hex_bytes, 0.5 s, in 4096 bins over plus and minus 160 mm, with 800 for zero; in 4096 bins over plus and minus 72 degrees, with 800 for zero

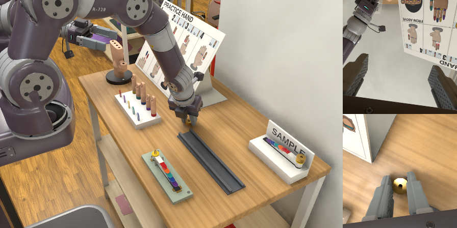R 61 649 855, 18 92 36, 91 -1 -42, 24. L -210 441 1017, 96 18 -21, 21 3 98, 94. Base. Camera 668, 0 59 81, 100 0 0

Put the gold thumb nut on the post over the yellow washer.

85281D5D87AC8078D6DC17FF7FD7FD800800800000800800800
